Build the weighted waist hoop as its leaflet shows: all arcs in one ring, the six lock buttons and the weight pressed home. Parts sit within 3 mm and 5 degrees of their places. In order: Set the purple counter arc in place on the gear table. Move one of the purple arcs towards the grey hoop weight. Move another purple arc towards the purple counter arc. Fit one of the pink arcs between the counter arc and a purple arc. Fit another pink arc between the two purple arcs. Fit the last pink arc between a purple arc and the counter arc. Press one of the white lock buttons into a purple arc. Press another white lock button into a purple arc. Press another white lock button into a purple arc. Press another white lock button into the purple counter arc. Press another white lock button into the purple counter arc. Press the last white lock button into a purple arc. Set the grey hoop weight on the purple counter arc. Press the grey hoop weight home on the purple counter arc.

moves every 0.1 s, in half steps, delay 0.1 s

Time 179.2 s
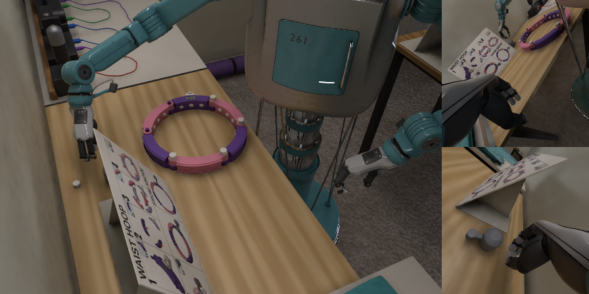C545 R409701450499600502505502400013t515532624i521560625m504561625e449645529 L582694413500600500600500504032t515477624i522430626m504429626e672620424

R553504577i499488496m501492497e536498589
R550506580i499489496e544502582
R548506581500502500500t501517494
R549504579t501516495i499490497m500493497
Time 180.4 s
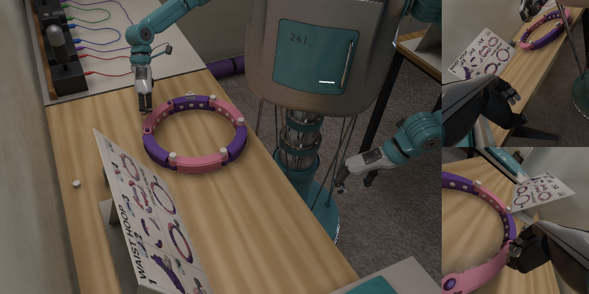C545 R443701502499600501502501400013t515532624i522559625m504561625e484639577 L582694413500600500600500504032t515477624i522430626m504429626e672619424

R547502577e611522510
R548504575t501511497i499494498m500496498e599508505
R540512558t501514495i499492497m500495498
R529518537499502498500t501516495i500491497m500494498
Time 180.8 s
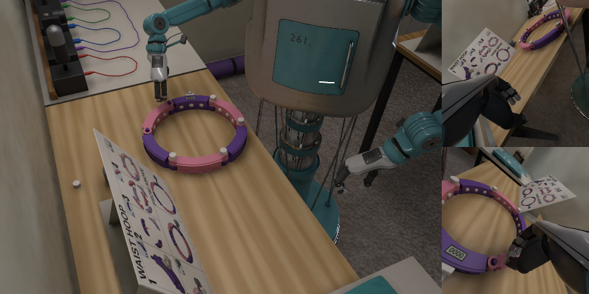C545 R453702518500600502501502400014t516531624i521560625m504561625e506642580 L582694413500600500600500504032t515477624i522430626m504429626e672620424

R514518516t501513496i500492497m500495498
R504514505502500499500t500511497i500493498
R500510500
R500506500
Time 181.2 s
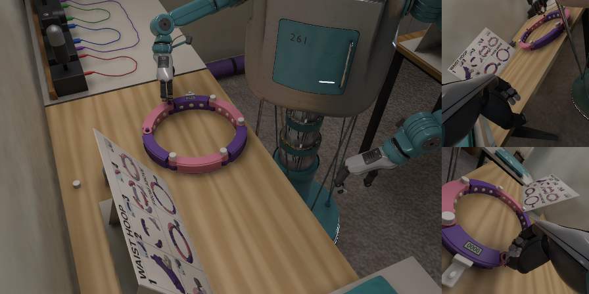C545 R456705521500600502500502400013t516532624i521559625m503561625e512642580 L582694413500600500600500504032t515477624i522430626m504429626e672619424

hold
hold
hold
R503502495501500502500
R504504494499500504500t501510497i499494498m501496499
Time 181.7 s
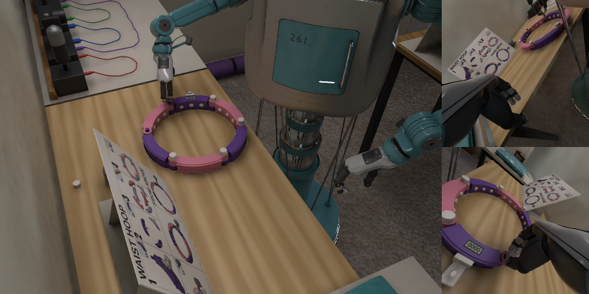C545 R456706521500600502500502400013t515532624i521559625m503561625e512642580 L582694413500600500600500504032t515477624i522430626m504429626e672619424

R503504495
R501502497501500502500
R502504499
R502506499i500495498
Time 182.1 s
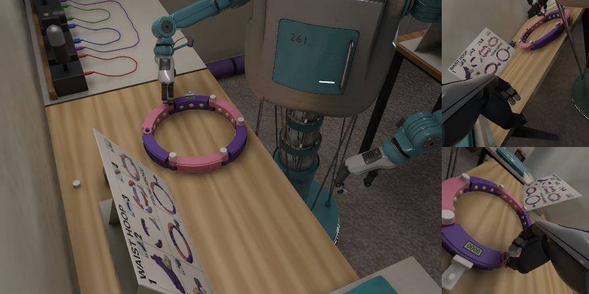C545 R457706520498600502500502400014t516531624i521559625m504561625e513642580 L582694413500600500600500504032t515477624i522430626m504429626e672619424

R500508500
R498508501
R498508501t500510497i499494498
Rt500511497i499493498m500495498
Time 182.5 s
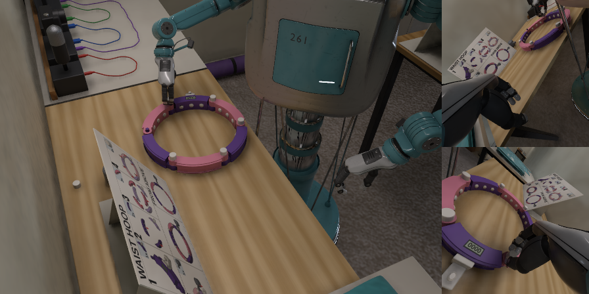C545 R457708520498600502500502400013t516532624i521560625m504561625e513643579 L582694413500600500600500504032t515477624i522430626m504429626e672619424

R500506500
R500506500
hold
Rt501512497
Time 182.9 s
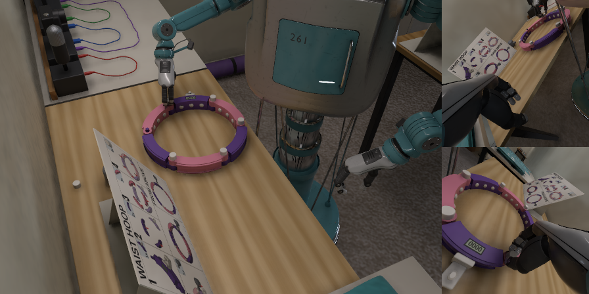C545 R457709520498600502500502400013t515531624i521559625m504561625e513643579 L582694413500600500600500504032t515477624i522430626m504429626e672619424

Rt501513496i500492497m501494497
Rt501515495
hold
Ri499492497m500494498
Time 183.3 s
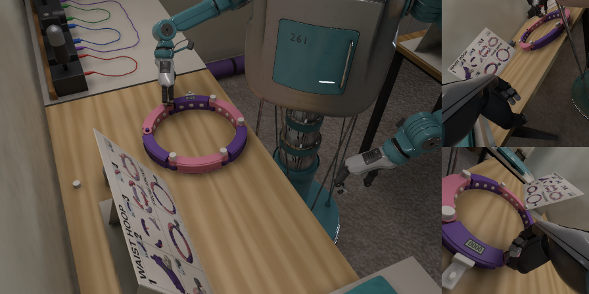C545 R457709520498600502500502400013t515532624i521559625m504561625e513643579 L582694413500600500600500504032t515477624i522430626m504429626e672619424

Rt501517495i499491497m500493498
R500502500t502524491i499486494m500490496
R500504500t502526490i499485494
R500508500t502526490i499484494m501489496
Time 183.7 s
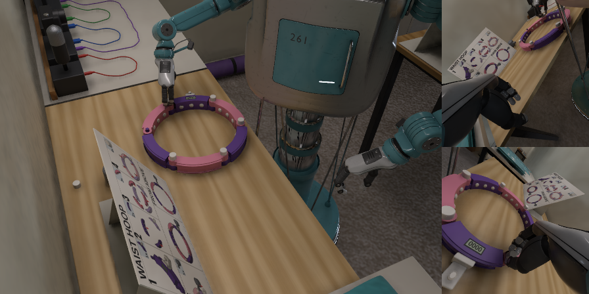C545 R457709520498600502500502400012t515532624i522558624m504561625e513643579 L582694413500600500600500504032t515477624i522430626m504429626e672619424

R501512497
R502514499
R502514499
R503514501t503525491i498488495m500491496
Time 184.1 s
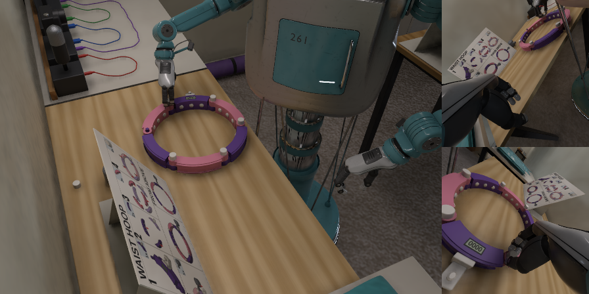C545 R457710520497600502500502400012t515531624i522557624m505560625e513644579 L582694413500600500600500504032t515477624i522430626m504429626e672619424

Rt502523492i498489496
Rt502522492i498490496m500492496
Ri499491496m500493497
Rt502521493
Rt503522492
Rt503525491i499489496m501492497
Rt503527490i499487496m501491497
R500510500t503528489i499487495
R500506500
R501504502t503526490
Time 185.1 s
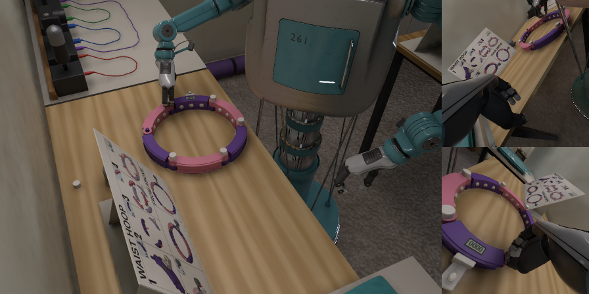C545 R457710520497600502500502400012t515531624i521557624m503560625e513644579 L582694413500600500600500504032t515477624i522430626m504429626e672619424

R501500502t503525491i499488496
R501498502
R499498503t503523492i499489496m501492497
Rt502520493i499490496
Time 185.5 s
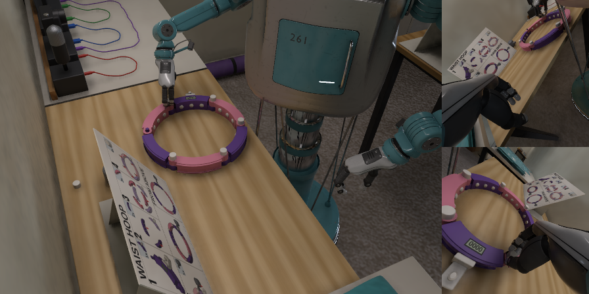C545 R457709520498600502500502400012t515532624i521558625m503561625e513643579 L582694413500600500600500504032t515477624i522430626m504429626e672619424

Rt501513496i500494497m501494497
Rt501511497i500495498m501495498
Rt501511497
Rt501513496i499494498m500494498
Rt501515495i499493497
R500498500t501516495i499492497m500493497
R500496500
Rt502517494i500491497
